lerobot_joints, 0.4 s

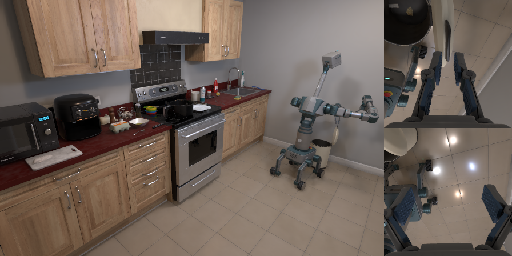R joints 94 69 -49 111 93 -115 41, 477 -384 825, 0 0 -100, 0 -100 0, 96. L joints 86 0 -67 82 60 -96 100, 547 -125 663, 8 -17 -98, 45 -87 19, 18. Torso joints 110. Base. Camera -2567 -1274 1649, 54 76 -36, 82 -58 0
{"right_j1.pos": 93.8, "right_j2.pos": 68.9, "right_j3.pos": -49.2, "right_j4.pos": 111.2, "right_j5.pos": 93.3, "right_j6.pos": -115.5, "right_j7.pos": 41.0, "right_grip.pos": 100, "left_j1.pos": 86.2, "left_j2.pos": -0.5, "left_j3.pos": -67.3, "left_j4.pos": 82.1, "left_j5.pos": 59.5, "left_j6.pos": -96.1, "left_j7.pos": 99.8, "left_grip.pos": 19, "t1.pos": 110.2, "forward.pos": 0.0, "left.pos": 0.0, "turn_left.pos": 0.0}

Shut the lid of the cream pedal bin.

{"right_j1.pos": 93.6, "right_j2.pos": 69.0, "right_j3.pos": -49.3, "right_j4.pos": 111.2, "right_j5.pos": 93.3, "right_j6.pos": -115.3, "right_j7.pos": 40.9, "right_grip.pos": 100, "left_j1.pos": 85.7, "left_j2.pos": -1.2, "left_j3.pos": -69.2, "left_j4.pos": 79.5, "left_j5.pos": 59.1, "left_j6.pos": -93.3, "left_j7.pos": 99.1, "left_grip.pos": 19, "t1.pos": 110.9, "forward.pos": 0.0, "left.pos": -0.1, "turn_left.pos": 0.0}
